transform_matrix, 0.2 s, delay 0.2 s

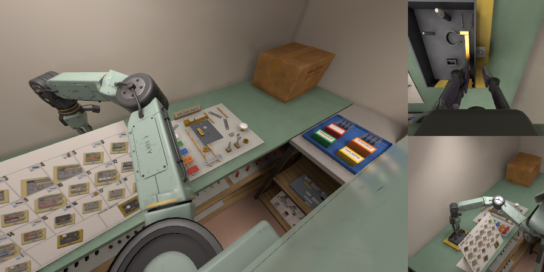R 843 166 60, 0 0 -100, 100 1 0, 28. Base. Head -30 48. Camera 224 -39 545, 58 -34 -74, -50 -87 0
matrix: -0.011 1.000 0.002 0.843 1.000 0.011 0.003 0.166 0.003 0.002 -1.000 0.060; gripper: 0.028
base: 0.000 0.000 0.000
head: -0.524 0.836

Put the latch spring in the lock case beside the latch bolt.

matrix: -0.012 1.000 0.002 0.843 1.000 0.012 0.002 0.169 0.002 0.002 -1.000 0.079
